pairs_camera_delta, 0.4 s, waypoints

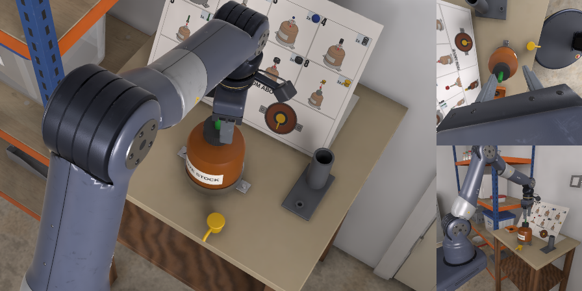R 19 -41 1150, -5 53 85, -17 83 -53, 56. Camera 1910, 6 -54 -84

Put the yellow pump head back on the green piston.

position x=-6 y=+89 z=+11 rotation rx=+1.1 ry=-15.0 rz=-23.3
